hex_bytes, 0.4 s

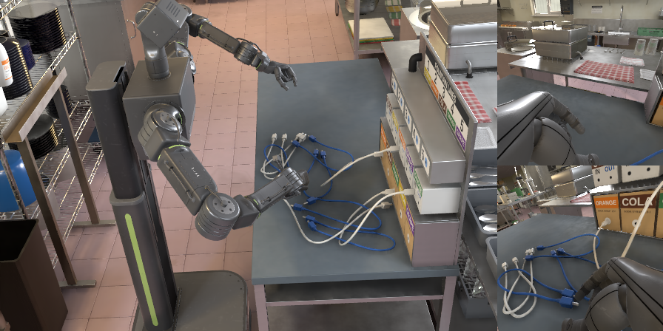R 33 1077 1527, -43 60 67, 88 13 45, 15, tips 12 20 104, 13 58 105, 5 37 63, -8 33 55, -18 33 50. L 69 950 1939, 41 76 -50, -78 0 -63, 17, tips 13 -19 104, 13 -60 105, 5 -37 62, -8 -34 56, -18 -33 50. Base. Camera 1178, -5 55 83, 100 9 0

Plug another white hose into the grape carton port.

72880E9B690870A5D4CF6800800800800800800800800800800800800800800800800800800800800800C99800800800800800800800800800800800800800800800800800800
